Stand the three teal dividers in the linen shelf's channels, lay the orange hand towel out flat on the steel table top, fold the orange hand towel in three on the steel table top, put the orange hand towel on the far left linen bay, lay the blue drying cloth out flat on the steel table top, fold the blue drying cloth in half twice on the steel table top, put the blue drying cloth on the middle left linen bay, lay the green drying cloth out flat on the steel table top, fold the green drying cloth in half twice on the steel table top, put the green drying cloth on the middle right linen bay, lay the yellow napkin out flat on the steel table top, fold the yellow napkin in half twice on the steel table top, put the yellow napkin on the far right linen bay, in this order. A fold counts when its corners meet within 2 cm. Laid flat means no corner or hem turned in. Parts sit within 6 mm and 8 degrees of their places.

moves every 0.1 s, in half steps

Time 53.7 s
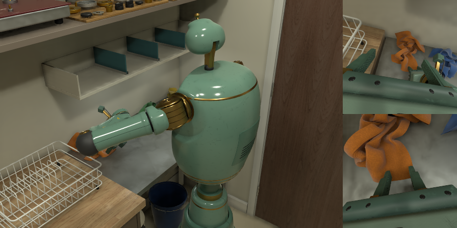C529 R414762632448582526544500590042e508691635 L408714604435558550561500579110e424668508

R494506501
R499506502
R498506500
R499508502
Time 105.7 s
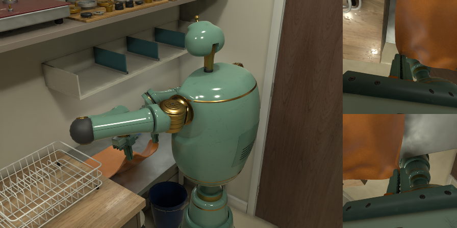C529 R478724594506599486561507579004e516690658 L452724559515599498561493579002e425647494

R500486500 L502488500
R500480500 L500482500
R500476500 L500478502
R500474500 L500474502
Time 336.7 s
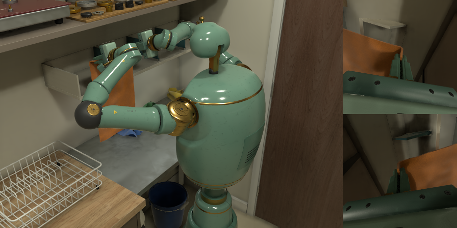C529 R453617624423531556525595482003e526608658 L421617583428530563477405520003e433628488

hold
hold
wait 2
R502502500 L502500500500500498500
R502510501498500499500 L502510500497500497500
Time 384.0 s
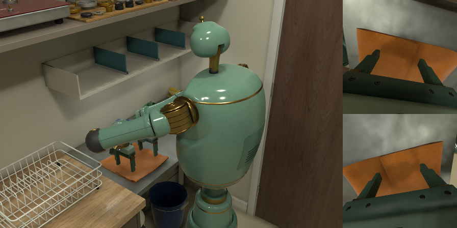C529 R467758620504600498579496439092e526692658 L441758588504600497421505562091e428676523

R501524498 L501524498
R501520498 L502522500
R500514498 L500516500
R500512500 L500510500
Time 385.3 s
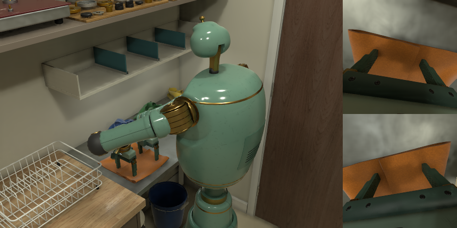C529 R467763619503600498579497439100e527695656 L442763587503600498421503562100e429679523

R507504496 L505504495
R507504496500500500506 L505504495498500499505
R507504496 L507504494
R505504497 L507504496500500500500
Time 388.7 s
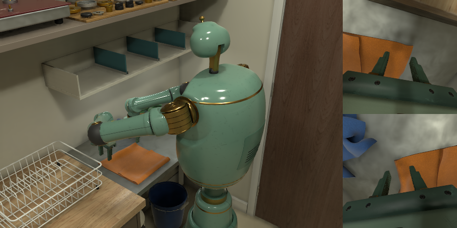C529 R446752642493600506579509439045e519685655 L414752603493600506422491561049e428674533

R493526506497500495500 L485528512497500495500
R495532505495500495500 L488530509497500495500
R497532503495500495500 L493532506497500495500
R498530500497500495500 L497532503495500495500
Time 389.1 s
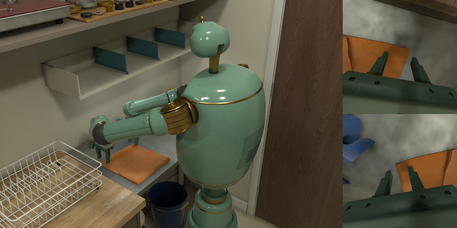C529 R444759643497600502579503439038e516686649 L411759606498600502421497562054e432678540

R500526498497500497500 L500526500
R501518498498500499500 L502518500498500499500
R501508498500500498500 L500508500500500498500
R500504498
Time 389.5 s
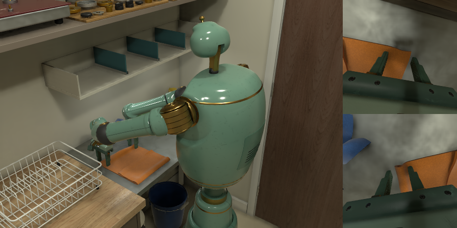C529 R444763643500600500579500439038e513686644 L411763606500600500421500562054e434680543

hold
hold
hold
R502502500500500502496 L504502499500500502493
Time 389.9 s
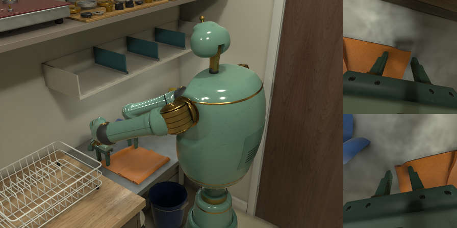C529 R444763643500600500579500439038e513686643 L411763606501600500421500562054e434680543

R506502499500500502491 L507502496500500502486
R505504497 L507504494
R505504497500500500495 L504504493500500500492
R505504497 L506504492
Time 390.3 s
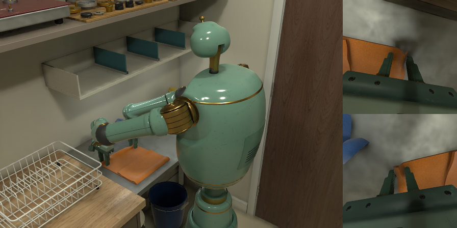C529 R445763642500600500579500439024e514687645 L412763605500600500421500562032e433680542

R505504497500502500496 L505504495500500500494
R505504497 L507504494
R506504499500500500495 L506504492500500500494
R506504499 L506504492
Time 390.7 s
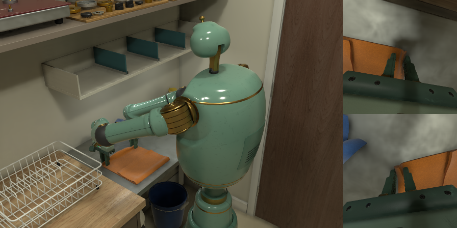C529 R446763642500600500579500438018e515688646 L413763604500600500421500562020e433680540

R505504497502500500493 L506504492500500500493
R505504497 L507504494
R505504497500500500492 L507504494500500500494
R507504496 L507504494
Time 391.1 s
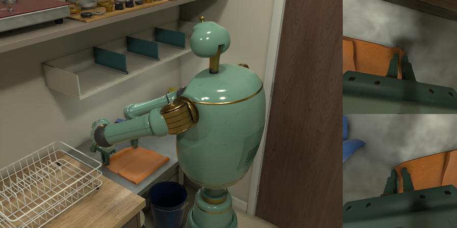C529 R446763641499600500579501438012e516688647 L414763603500600500422500562009e432680539

L507504494
R504506499 L505504495
hold
L501504498500498500496
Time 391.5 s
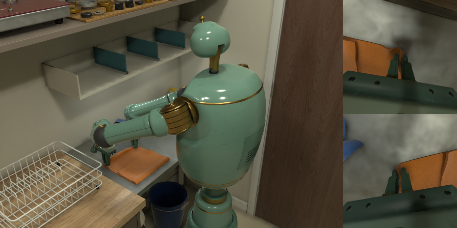C529 R447763641499600500579500438008e517689647 L415763603500600501422500562009e432680538

hold
L501504496498500500503
hold
hold
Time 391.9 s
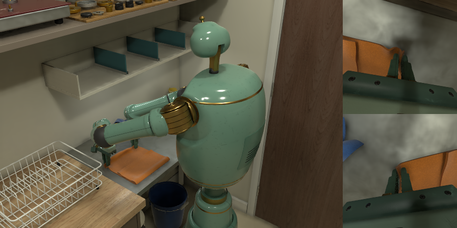C529 R447763641499600500579500438008e517689647 L415763602500600500421500562008e432680538

R502504500500500498497 L500504498500500500497
R504504499500500498504 L501504498
hold
hold
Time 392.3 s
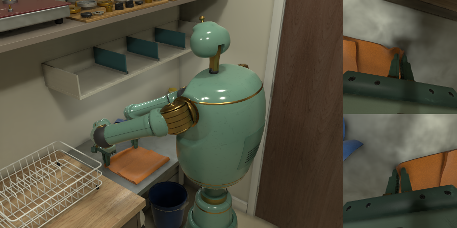C529 R447763641500600499579500438007e516689647 L415763602500600500421500562005e432680538

hold
R502506500502500500490 L501504498500500500490
hold
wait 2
L501504496
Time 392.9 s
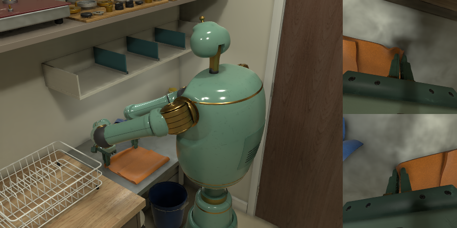C529 R447763641500600500579500438006e516689647 L415763602500600500421500562005e432680538

hold
R504506501500500500500
hold
hold
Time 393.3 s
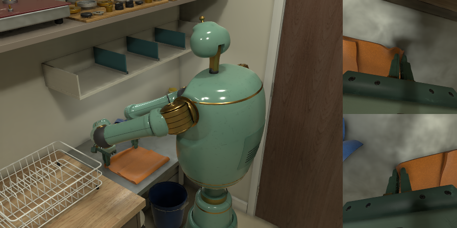C529 R447763641499600500579500438006e517689648 L415763602500600501421500562005e432680537

R504498499502500500500 L503498497500500502500
R504492499503500503500 L505490495501500504500
R505482497505500505500 L508482492503500505500
R509474494506500507500e516494531 L510474491506500507500
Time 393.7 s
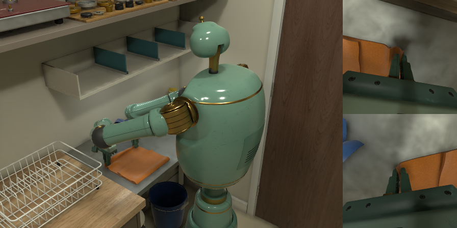C529 R448762640498600502579503438006e519689651 L416761601498600502421497562005e431679535

R512470491506500509500 L514472488509500510500
R516472490509500510500 L517474485509500512500
R521476484509500512500 L522478482509500512500
R526480481509500512500 L524480479509500512500e490484461
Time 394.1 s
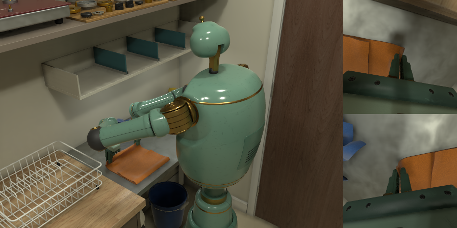C529 R451756638489599508578513439006e524688658 L420756599489599508422487561005e428676526

R529484478509500512500 L524482479509500512500
R527488477509500512500 L524486479509500512500
R525490477512500514500 L526490479512500514500
R525490477512500514500 L528492478512500514500
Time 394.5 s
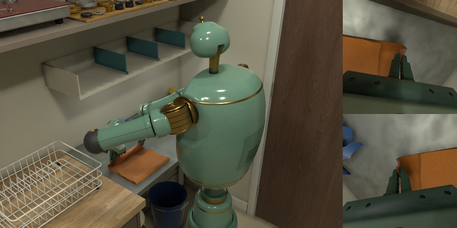C529 R456753634481597514576524440006e529690663 L424753595481597515424476560005e427674518

R528490478512500514500 L526492479512500514500
R528494478512500514500 L525494477510500514500
R526496479512500514500 L527498477510500514500
R524498479512500514500 L528500478512500514500
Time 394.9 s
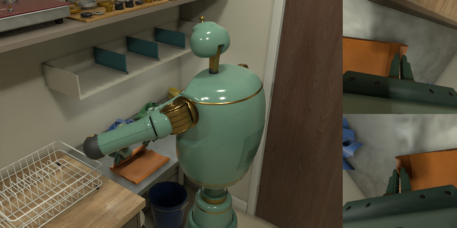C529 R463751629470592523573538443006e532692664 L431752589470593523427462557004e428676511

R524500479512500514500 L528500478512500514500
R526502479512500514500 L530502480512500514500
R528504478512500514500 L530504480510500514500
R529506476510500514500 L528504478510500514500
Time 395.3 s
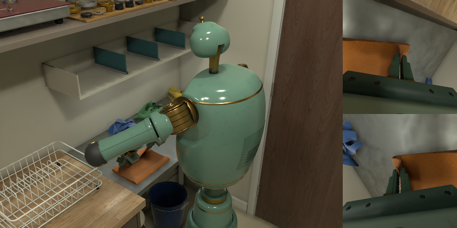C529 R467751625462587530569549446006e535696663 L436752585462588530431452554004e431680506

R529508478509500512500 L528504478509500512500
R528508478509500510500 L528506478509500510500
R524508481508500508500e507516488 L524506481509500510500
R522508482506500507500e505514488 L523506484506500509500
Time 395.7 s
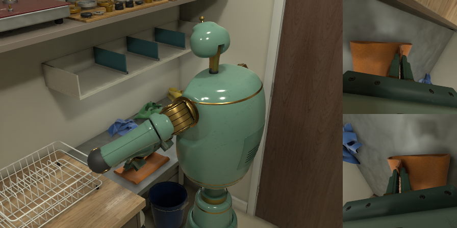C529 R474753620454581536564558450006e538700661 L443753581454581536436442550004e434684502

R517504485506500507500e506512490 L517506487504500507500
R512504491 L515504492
R505502495 L509502496502500501500
R501500498500500502500
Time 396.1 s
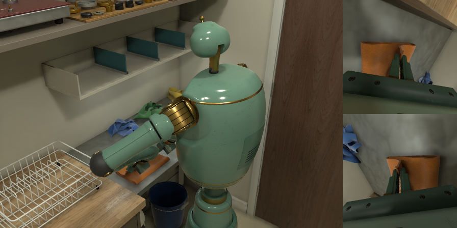C529 R477754617452579538562561451006e539702659 L446754579452579538438439549004e435686501

hold
hold
hold
R504500499 L501500498
R506500499 L503500495
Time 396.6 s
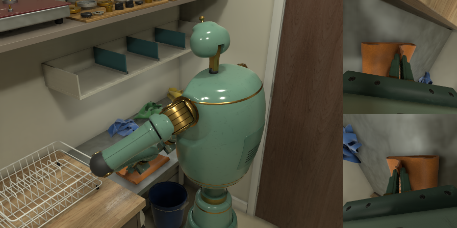C529 R477754617451579538562562451006e539702659 L446754578452579538438439549004e435686500

R507500496 L507500494
R509500494 L509500494
R508500492 L509500494
R508502492500500498500 L509500494
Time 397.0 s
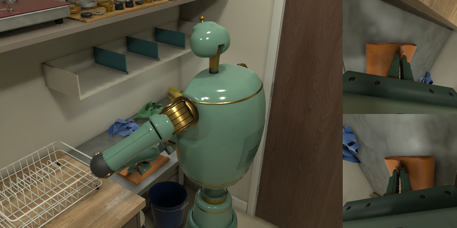C529 R479754616451579538562561451006e540703659 L448754577452579538438439549004e436687500

R509504494 L509504494498500499500e499498504
R509506496500500498500 L509508494497500497500e497498505
R509510496500500498500 L507510494
R507510496500500498500 L505510495500500498500
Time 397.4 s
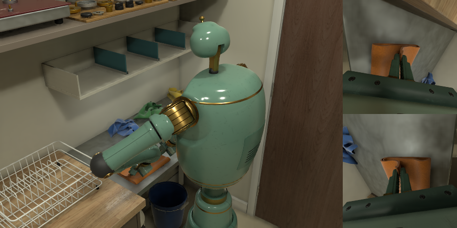C529 R481756615453580537563560451006e540704658 L449756576453580537437440550004e436687500

R505508497 L503508497
R503506497498500500500 L503506497
hold
hold
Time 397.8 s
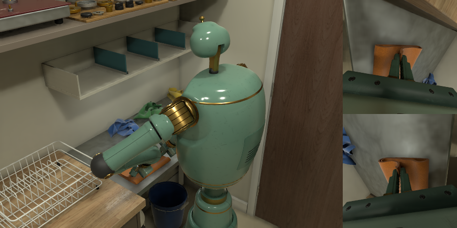C529 R481757614453581536563559450006e541705658 L450757575454581537437441550004e436687500

R500500500 L500500500
hold
R502500500500500500515 L502500500500500500514
R503500497500500500505 L503500497500500500506
R505500497500500500503 L505500495500500500503
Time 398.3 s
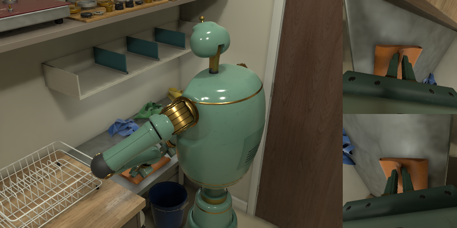C529 R481758614453581536563559450011e541705658 L450758575454581537436441550013e436688500

R507500494 L507500494
R507502496 L507502496
R503502497
L502500500
hold
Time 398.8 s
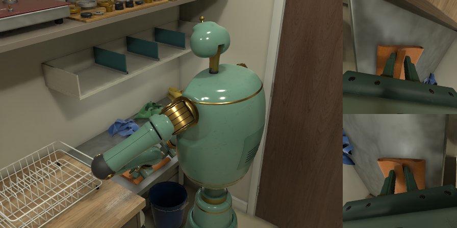C529 R482758613453581536563559450022e542706657 L451758574454581537437441550021e437688499

hold
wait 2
R503498497497500495500 L503498497497500495500
R507496494494500491500 L507496494492500492500
R512494491490500486500 L510494491488500486500
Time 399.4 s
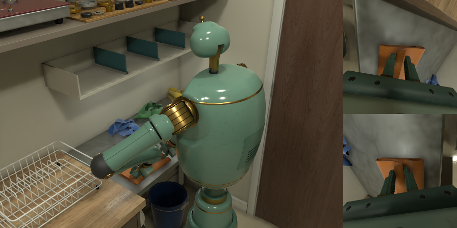C529 R483758613457584533566554448022e541705657 L452758573457584534434446552021e436687499

R515496488487500483500 L514496490485500483500
R517496487485500481500e496490507 L517496485485500481500
R519496485482500480500 L522498482484500479500
R522498482485500481500 L526500481485500481500
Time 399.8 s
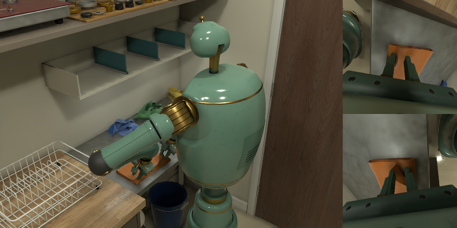C529 R487757609470593523573538443022e541704659 L456757570470592524427462557021e434684500

R526500479487500483500 L526500481485500483500
R524500481488500485500 L523500484488500485500
R519496485488500486500 L517498485488500486504
R512490491491500490500 L510492491491500490500
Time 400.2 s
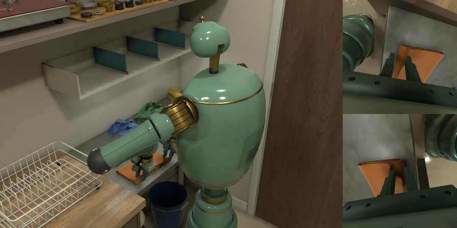C529 R492756606480597515576525440022e541704659 L461757567481597515424475560025e433683500

R507486494496500493504 L505484495
R505482497497500497500 L503478497497500497500
R504478499498500499497 L505476497497500497500
R500480502500500498500 L503480497
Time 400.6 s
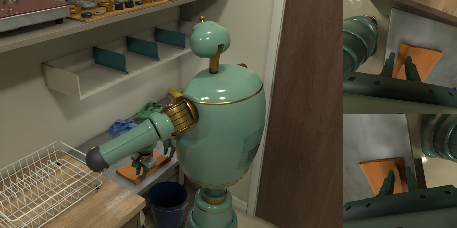C529 R493752605483598513577522440023e540702660 L461752566483598513423478560025e432680500

R500484500500500498500 L501484498500500498503
hold
R500496500 L500498500500500500497
hold
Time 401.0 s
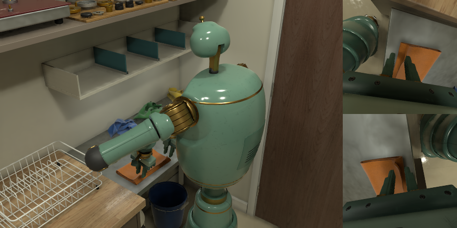C529 R493751605483598513577521440023e539701660 L461751566484598513423479560024e432679500

hold
hold
hold
R499500502500500498500 L497500503498500499500
R496500507497500497500 L491500506
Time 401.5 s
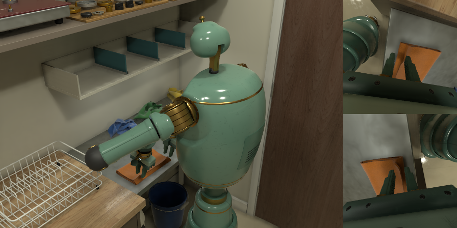C529 R492751606484598512577520440023e539701660 L461751566484598512423480561024e432679500

R490500511497500497500 L485500508497500497500
R487500514497500497500 L482500511497500495500
R484500517495500495500 L480500511495500495500
R484500519494500493500 L481500513494500493500e491486515
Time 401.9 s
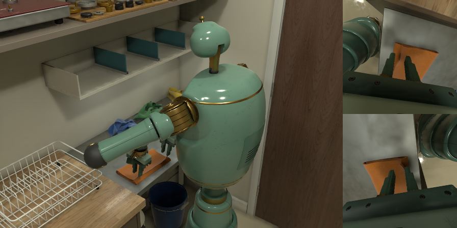C529 R489751609488599509578515439023e539700662 L457751569488599509422485561024e431678502

R486500518494500493500 L479502516494500493500e491486515
R486502516495500495500 L481504513496500493500e493492512
R484504517495500495500 L479504514496500493500e495496512
R484508517494500493500 L477506514494500493500
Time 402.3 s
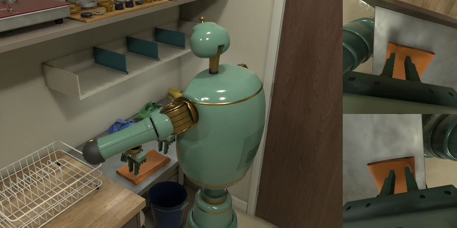C529 R486752612492600506578510439023e539699663 L453752571493600506422490562024e429676505

R484510517494500493500 L479510514495500495500
R489514513496500493500 L485516512496500493500
R495518505496500493500 L493520506496500493500
R501522498495500495500 L500522498495500495500
